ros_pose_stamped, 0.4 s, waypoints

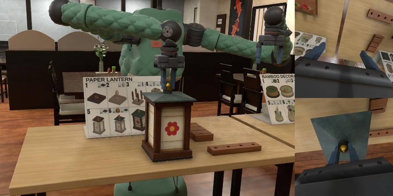R 806 -214 279, 0 0 -100, -9 100 0, 27. L 688 346 366, 0 0 -100, 0 -100 0, 110. Base. Camera 1858 -632 473, -93 30 -21, 30 95 3
right_pose: {position: {x: 0.8064, y: -0.2144, z: 0.2788}, orientation: {x: 0.044, y: -0.999, z: 0.000, w: 0.001}}
right_gripper: {position: 0.0273}
left_pose: {position: {x: 0.6875, y: 0.3459, z: 0.3659}, orientation: {x: 1.000, y: 0.000, z: -0.001, w: 0.001}}
left_gripper: {position: 0.1100}
base: {forward: 0.0000, left: 0.0000, turn_left: 0.000}

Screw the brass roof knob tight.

right_pose: {position: {x: 0.8061, y: -0.2145, z: 0.2788}, orientation: {x: -0.403, y: -0.915, z: -0.003, w: 0.004}}
right_gripper: {position: 0.0002}
left_pose: {position: {x: 0.6873, y: 0.3459, z: 0.3662}, orientation: {x: 1.000, y: 0.000, z: -0.001, w: 0.000}}
base: {forward: 0.0003, left: 0.0003, turn_left: 0.000}
